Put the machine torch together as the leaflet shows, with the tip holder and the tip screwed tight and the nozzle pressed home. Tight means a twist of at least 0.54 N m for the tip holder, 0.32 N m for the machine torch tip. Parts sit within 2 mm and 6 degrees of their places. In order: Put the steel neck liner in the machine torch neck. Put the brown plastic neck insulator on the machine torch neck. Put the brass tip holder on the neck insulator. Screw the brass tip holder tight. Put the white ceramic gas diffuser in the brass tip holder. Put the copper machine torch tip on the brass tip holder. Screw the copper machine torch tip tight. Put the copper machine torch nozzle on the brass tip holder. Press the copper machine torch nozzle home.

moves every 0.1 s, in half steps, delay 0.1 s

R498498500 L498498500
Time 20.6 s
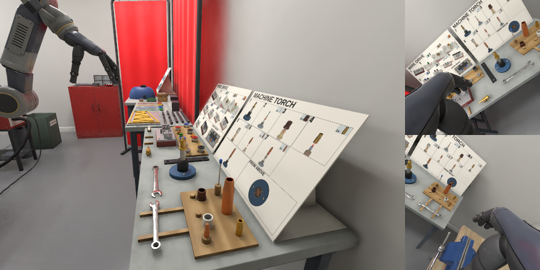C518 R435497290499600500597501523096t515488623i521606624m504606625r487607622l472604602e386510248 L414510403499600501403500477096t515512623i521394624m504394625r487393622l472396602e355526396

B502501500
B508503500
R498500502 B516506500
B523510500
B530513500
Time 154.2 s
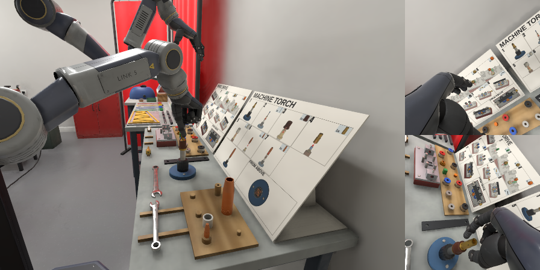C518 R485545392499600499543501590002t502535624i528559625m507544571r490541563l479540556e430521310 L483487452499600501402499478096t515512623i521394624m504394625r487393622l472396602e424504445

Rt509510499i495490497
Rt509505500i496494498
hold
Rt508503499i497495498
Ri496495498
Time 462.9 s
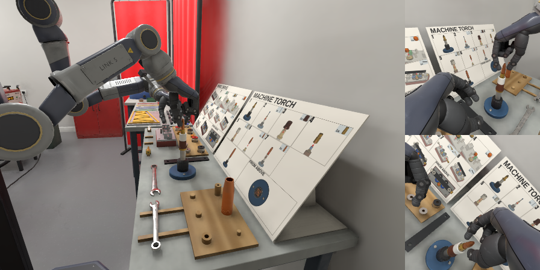C518 R485537392498600501587501550001t505535624i526558625m506545572r490541565l479540558e421527327 L468544425503575434404520519025t515473624i523433626m506433626r490460566l479460559e377533433

Rt506508499i497492498
Rt508508499i496492498
Rt508504500i497496499
hold
hold
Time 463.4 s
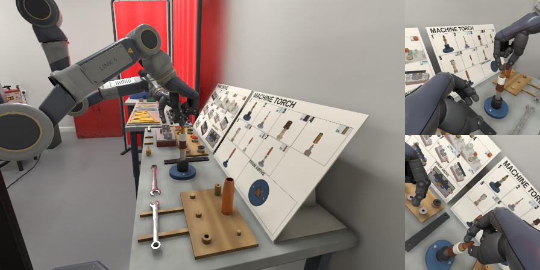C518 R485537392498600501587501550000t507540624i523553624m506545572r490541565l479540558e421527327 L468544425503575434404520519025t515473624i523433626m506433626r490460566l479460559e377533433

hold
Rt506505499i498496499
hold
Rt507505498i498496498
hold
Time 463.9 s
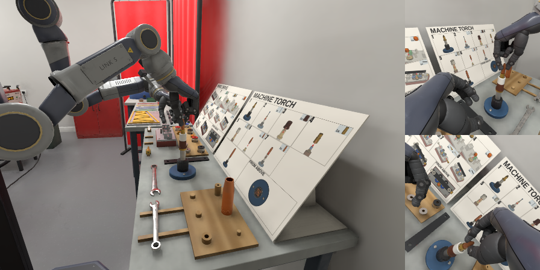C518 R485537392499600501587501550000t508539624i521554625m506545572r490541565l479540558e421527327 L468544425503575434404520519025t515473624i523433626m506433626r490460566l479460559e377533433

hold
Rt504506498
Rt500502499i501500499
Rt497497500i503504500
Ri503504500
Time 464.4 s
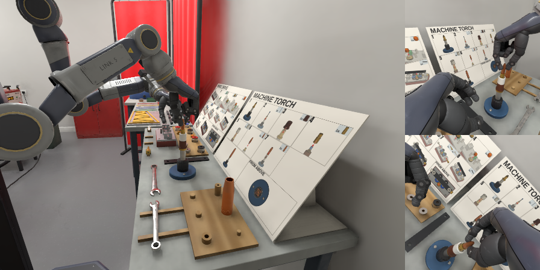C518 R485537392498600501587501550000t508538623i522555624m506545572r490541565l479540558e421527327 L468544425503575434404520519025t515473624i523433626m506433626r490460566l479460559e377533433

Rt500496500i500504500
Rt504496500i496504500
Rt507496500i494503500
Rt501500500i499500500
Rt500500501i500500501m500500501
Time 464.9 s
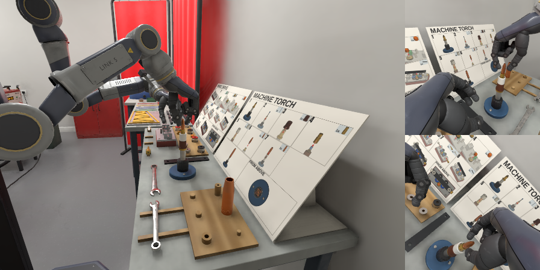C518 R485537392498600501587501550005t511533624i520561624m506545572r490541565l479540558e421527327 L468544425503575434404520519025t515473624i523433626m506433626r490460566l479460559e377533433

Rt503499501i497501501m500499502r500500501l500499501
hold
Rt504506500i497498500l500499501
Ri499496500l500500501
Ri500495500
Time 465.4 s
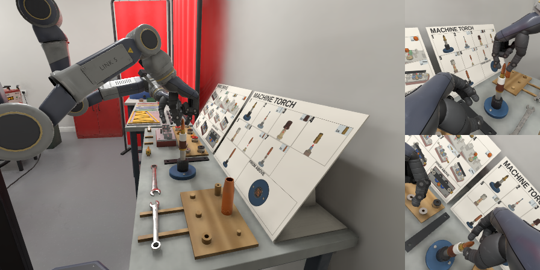C518 R485537392498600501587501550003t515535625i516561625m506544574r490541566l479539559e421527327 L468544425503575434404520519025t515473624i523433626m506433626r490460566l479460559e377533433

Rt500500499i500495500
hold
Rt501506498i501496498l500500499
Rt501510497i501494497m500500497r500500497l500500497
Rt501510498l501500497
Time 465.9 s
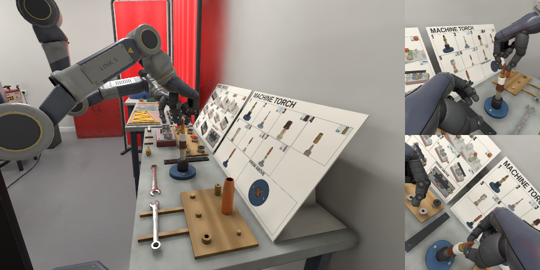C518 R485537392499600501587501550000t515535624i516557626m506544574r490541566l478539559e421527327 L468544425503575434404520519025t515473624i523433626m506433626r490460566l479460559e377533433

Rm500500497r500500497
Rt501508498i501494498m500500497r500500497l501501498
Ri501493498m500500497l500500498
Rm500500497r500500497l500500498
Rm500500497r500500497l500500498
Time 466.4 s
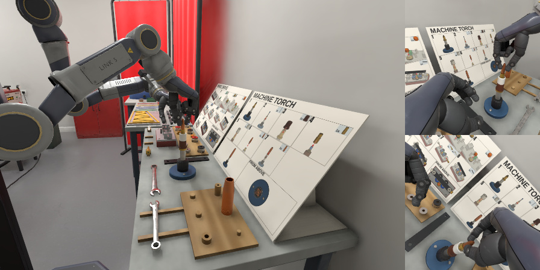C518 R485537392498600501587501550000t515537624i516558625m506544569r490540561l479540555e421527327 L468544425503575434404520519025t515473624i523433626m506433626r490460566l479460559e377533433

hold
Rm500500497r500501498l500501499
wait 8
Rt501506498i501494498m500500501r500500501
Rt500498500i500502500m500500502r500500502l500500502
Rt499495500i500505500m500500503
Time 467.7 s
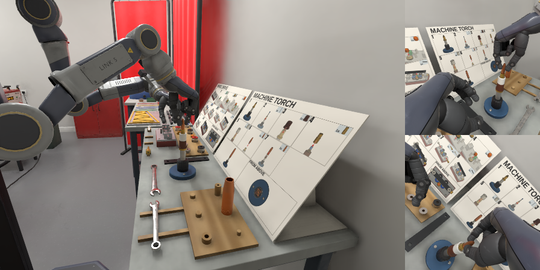C518 R485537392498600501587501550000t515537624i516558625m507544565r490541558l478541553e421527327 L468544425503575434404520519025t515473624i523433626m506433626r490460566l479460559e377533433

Rt497497500i503504500r500499502l500499502
Rt493500500i507501500m500500502r500499502l501499502
Rt491504500i509497500m500500502r500500502
Rt492505500i508495500m500500502r500500502l500500502
Rt497506500i503494500
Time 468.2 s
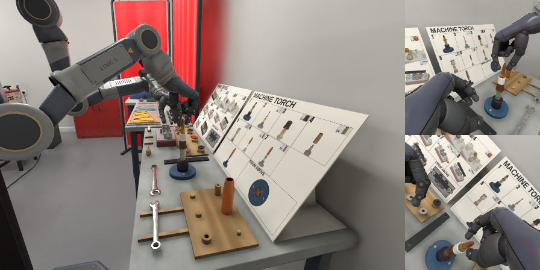C518 R485537392498600501587501550003t508535625i523560625m507544568r490540561l479540556e421527327 L468544425503575434404520519025t515473624i523433626m506433626r490460566l479460559e377533433

Rt503507499i498493499m500500501r500500501l500500501
Rt507509499i495491498m500500501r500500501
Rt508506499i496494498
Ri497496499m500500501
Rt507504499
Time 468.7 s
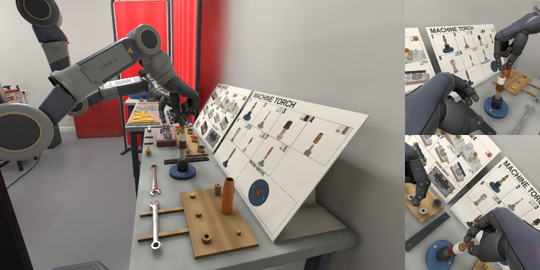C518 R485537392498600501587501550000t507541624i523553625m507544570r490540563l478540557e421527327 L468544425503575434404520519025t515473624i523433626m506433626r490460566l479460559e377533433

Rt508505499i498496498l500500501
Rt508506498i497496497r500500501
Rt509506498
Ri497495498
Rt508508497
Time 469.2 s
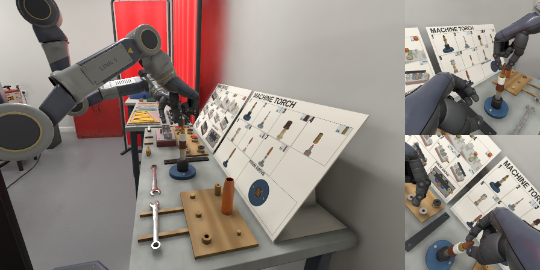C518 R485537392498600501587501550000t510538625i519556625m507544571r490540564l478539558e421527327 L468544425503575434404520519025t515473624i523433626m506433626r490460566l479460559e377533433

Rt508508497m500500501
Rt504500500i498501500
Rt503497500i498503500
Rt502496500i498505500
Rt500497500i501504500
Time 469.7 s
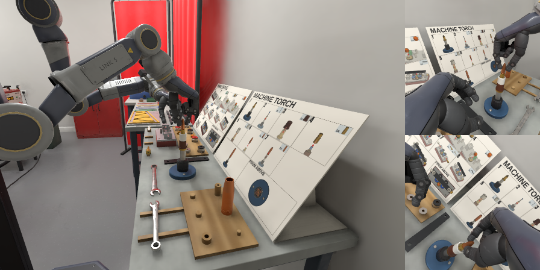C518 R485537392498600501587501550002t515535625i516559625m507544572r490540564l478540558e421527327 L468544425503575434404520519025t515473624i523433626m506433626r490460566l479460559e377533433

Rt495499500i505502500
Rt491502500i509498500
Rt490505500i509495500
Rt494506500i505494500
Rt501507499i500494499
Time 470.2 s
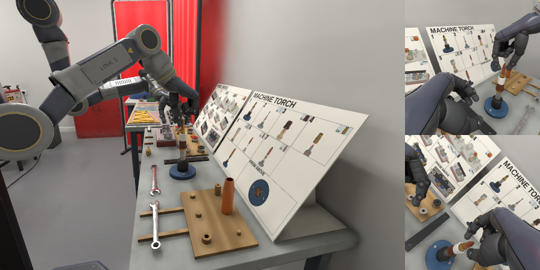C518 R485537392498600501587501550001t505536625i526558626m507544572r490540564l478540558e421527327 L468544425503575434404520519025t515473624i523433626m506433626r490460566l479460559e377533433

Rt506509499i496492498
Rt508509499i496492498
Rt507505499i497496499
Rt507505499
Rt508505498i498496498
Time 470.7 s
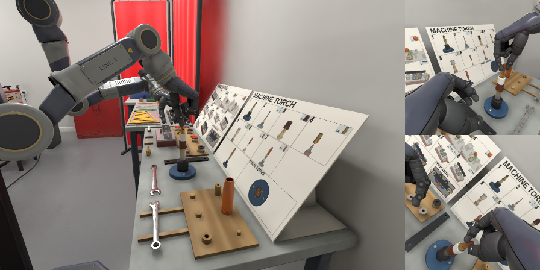C518 R485537392498600501587501550000t507540625i522554625m507544572r490540564l478540558e421527327 L468544425503575434404520519025t515473624i523433626m506433626r490460566l479460559e377533433

Ri497496498
Rt508506498
Rt509507498i497495498
Ri497494497
Rt508508497
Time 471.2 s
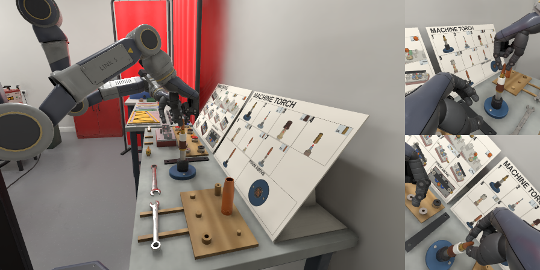C518 R485537392498600501587501550000t510538625i518556625m507544572r490540564l478540558e421527327 L468544425503575434404520519025t515473624i523433626m506433626r490460566l479460559e377533433

hold
Rt503499499i499502500
Rt502496500i499505500
Ri500505500
Rt497498500i503503500
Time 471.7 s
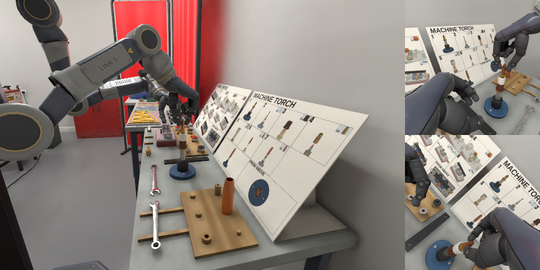C518 R485537392498600501587501550003t515534624i516560625m507544572r490540564l478540558e421527327 L468544425503575434404520519025t515473624i523433626m506433626r490460566l479460559e377533433

R498500498t492501500i507500500
Rt489504500i509496500
Rt492506500i507495500
Rt498507500i502494500
Rt505508499i498493499
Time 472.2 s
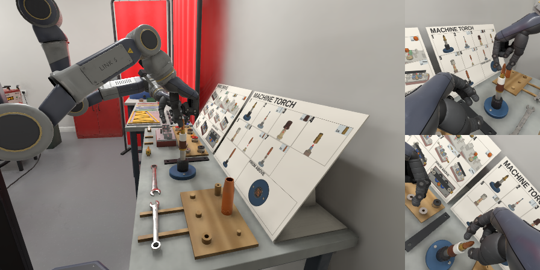C518 R485537392498600501587501550000t504537625i526557625m507544572r490540564l478540558e421527327 L468544425503575434404520519025t515473624i523433626m506433626r490460566l479460559e377533433

Rt508509499i496491498
Rt508505499i497495498
hold
Rt507504499i497496498
Rt508505498
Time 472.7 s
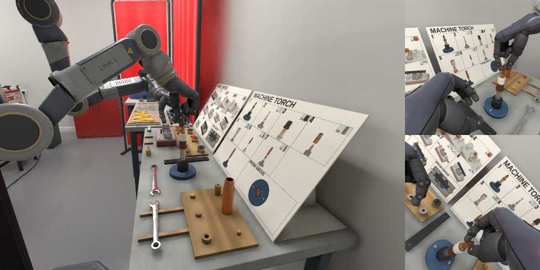C518 R485537392498600501587501550000t508541624i523554625m507544572r490540564l478540558e421527327 L468544425503575434404520519025t515473624i523433626m506433626r490460566l479460559e377533433

Ri497495498
Rt509506498i497495498
Rt509507498
Ri498494498
hold
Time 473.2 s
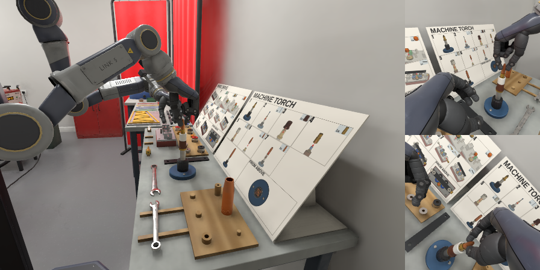C518 R485537392499600501587501550000t511538625i518556625m507544572r490540564l478540558e421527327 L468544425503575434404520519025t515473624i523433626m506433626r490460566l479460559e377533433

Rt504500500i498501500
Rt503497500i499504500
R498500500t502496500i499505500
Rt499497500i502504500
Rt494499500i506501500
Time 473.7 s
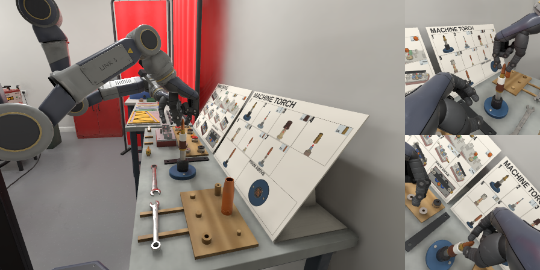C518 R485537392498600501587501550003t515535625i516560625m507544572r490540564l478540558e421527327 L468544425503575434404520519025t515473624i523433626m506433626r490460566l479460559e377533433

Rt490503500i509497500
Rt490505500i508495500
Rt495506499i504494499
Rt502508499i499493499
Rt507509499i496492498
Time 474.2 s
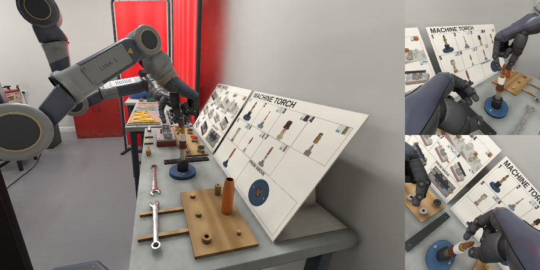C518 R485537392498600501587501550000t504539625i526556625m507544572r490540564l478540558e421527327 L468544425503575434404520519025t515473624i523433626m506433626r490460566l479460559e377533433

Rt508508499i496492498
Rt508505499i498496499
Ri498496499
Rt508505498i498496498
Rt508505498i497496498
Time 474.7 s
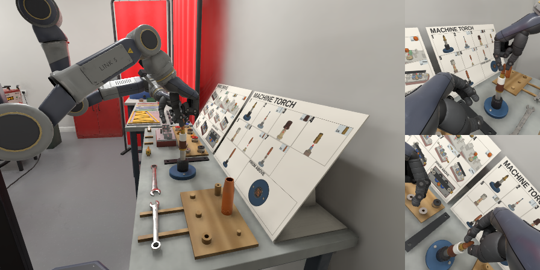C518 R485537392499600501587501550000t507540625i522554625m507544572r490540564l478540558e421527327 L468544425503575434404520519025t515473624i523433626m506433626r490460566l479460559e377533433

Rt509506498i497496498
Rt509507498i497495498
Rt509508498i497494498
hold
Rt507509497
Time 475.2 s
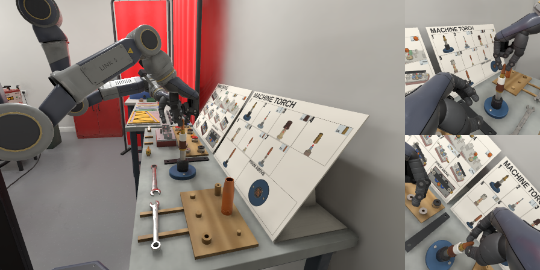C518 R485537392499600501587501550000t511537625i517556625m507544572r490540564l478540558e421527327 L468544425503575434404520519025t515473624i523433626m506433626r490460566l479460559e377533433

Rt504498500i500503500
Rt503496500i499505500
Rt501496500i500505500
Rt496498500i504503500
Rt491502500i508499500
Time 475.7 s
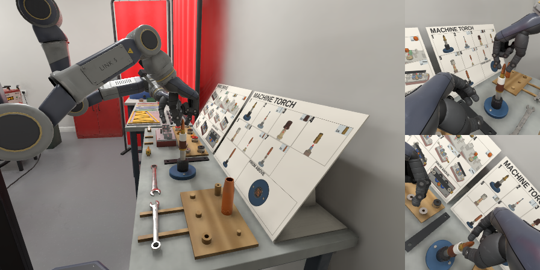C518 R485537392498600501587501550005t515533625i516561626m507544572r490540564l478540558e421527327 L468544425503575434404520519025t515473624i523433626m506433626r490460566l479460559e377533433

Rt490505500i510496500
Rt493506499i506494499
Rt499507499i501494499
Rt505508499i497492498
Rt508508499i496492498
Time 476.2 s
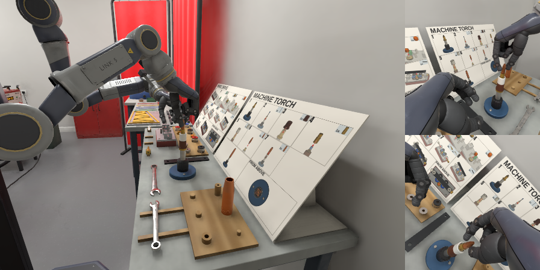C518 R485537392498600501587501550000t505539624i526556625m507544572r490540564l478540558e421527327 L468544425503575434404520519025t515473624i523433626m506433626r490460566l479460559e377533433

Rt508505499i497495499
Ri497497499
Rt507505499
Rt507506498i497496498
Rt508506498
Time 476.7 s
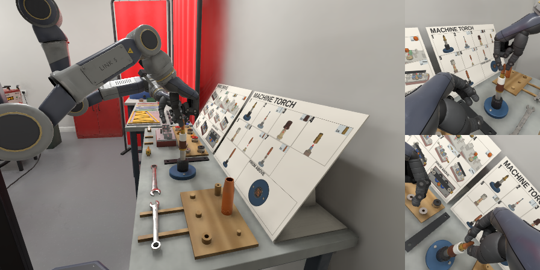C518 R485537392498600501587501550000t508539625i522554625m507544572r490540564l478540558e421527327 L468544425503575434404520519025t515473624i523433626m506433626r490460566l479460559e377533433

Rt508507498i497495498
Rt508508498
Rt508508498i498494498
Rt508509497
Rt505499500i499502500
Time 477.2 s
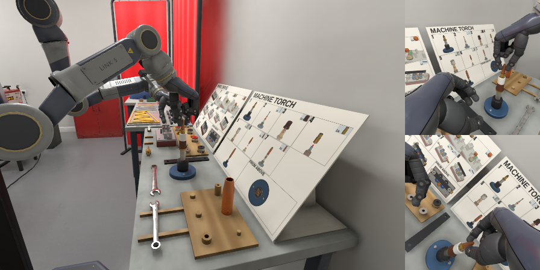C518 R485537392499600501587501550000t512537625i517556626m507544572r490540564l478540558e421527327 L468544425503575434404520519025t515473624i523433626m506433626r490460566l479460559e377533433

Rt504496500i499505500
Rt502496500i499505500
Rt497498500i502504500
R498500498t492500500i506500500
Rt489504500i509497500
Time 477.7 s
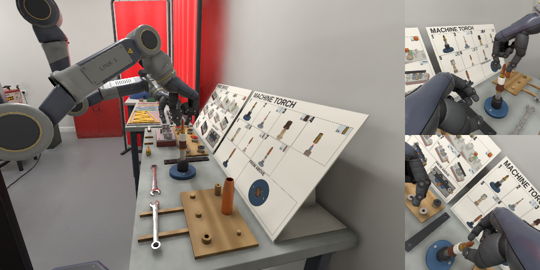C518 R485537392498600501587501550005t514533625i517562625m507544572r490540564l478540558e421527327 L468544425503575434404520519025t515473624i523433626m506433626r490460566l479460559e377533433

Rt491506500i508495500
Rt497507499i504494499
Rt504508499i499493499
Rt508509498i496491498
Rt508505499i496494498
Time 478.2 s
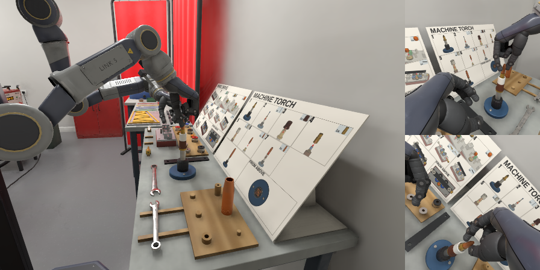C518 R485538392498600501587501550000t506541625i525555625m507544572r490540564l478540558e421527327 L468544425503575434404520519025t515473624i523433626m506433626r490460566l479460559e377533433

hold
Rt507504499i497496498
hold
Rt508505498i497496498
Rt509506498i497495498
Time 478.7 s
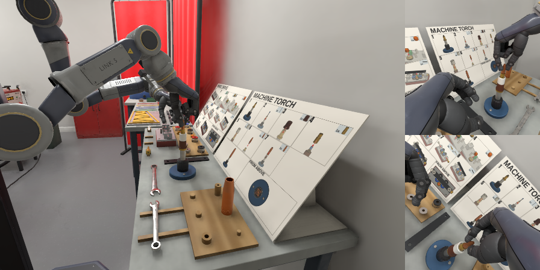C518 R485538392498600501587501550000t508540624i521555625m507544572r490540564l478540558e421527327 L468544425503575434404520519025t515473624i523433626m506433626r490460566l479460559e377533433

Rt509507498i497495498
Rt509508498i498494498
hold
Rt505500500i499501500
Rt504497500i499503500
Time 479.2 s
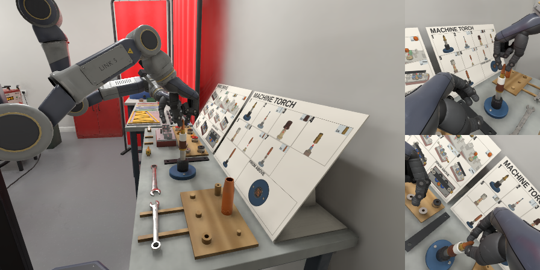C518 R485538392499600501587501550000t513537625i517557626m507544572r490540564l478540558e421527327 L468544425503575434404520519025t515473624i523433626m506433626r490460566l479460559e377533433

Rt503496500i499505500
R498500500t499497499i500504499
Rt494499500i505502500
Rt490502500i509498500
Rt490505500i510495500
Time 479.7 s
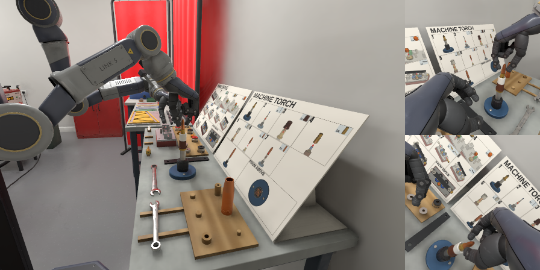C518 R485538392498600501587501550005t512533625i519562625m507544572r490540564l478540558e421527327 L468544425503575434404520519025t515473624i523433626m506433626r490460566l479460559e377533433

Rt494506500i505494500
Rt501507499i500493499
Rt506509498i496492498
Rt508508499i496492498
Rt508505499i497496499
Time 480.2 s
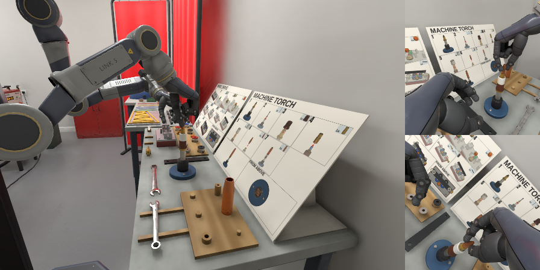C518 R485538392498600500587501550000t506541624i524553624m507544572r490540564l478540558e421527327 L468544425503575434404520519025t515473624i523433626m506433626r490460566l479460559e377533433

hold
Ri497497498
Rt508505498i497496498
Rt509506498i497496498
Ri497495498
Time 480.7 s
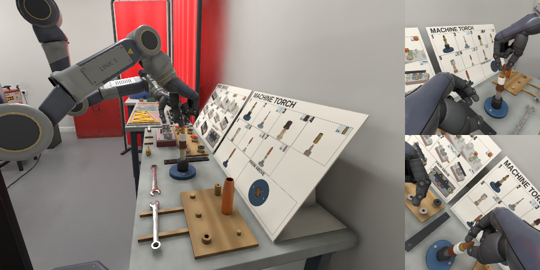C518 R485538392498600501587501550000t508539624i520555625m507544572r490540564l478540558e421527327 L468544425503575434404520519025t515473624i523433626m506433626r490460566l479460559e377533433

Rt509508498
Ri498494498
Rt507509497
Rt504499499i499503500
Rt503496500i499505500
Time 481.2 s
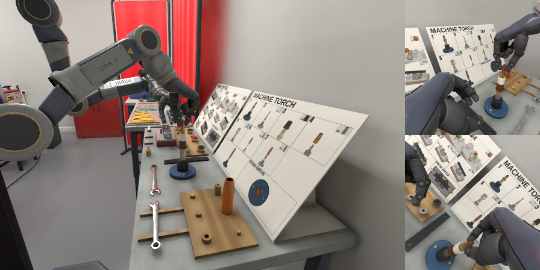C518 R485538392499600501587501550000t513537625i516557625m507544572r490540564l478540558e421527327 L468544425503575434404520519025t515473624i523433626m506433626r490460566l479460559e377533433

Ri500505500
Rt497498500i503503500
Rt492501500i508500500
Rt489504500i509496500
Rt492506500i507494500
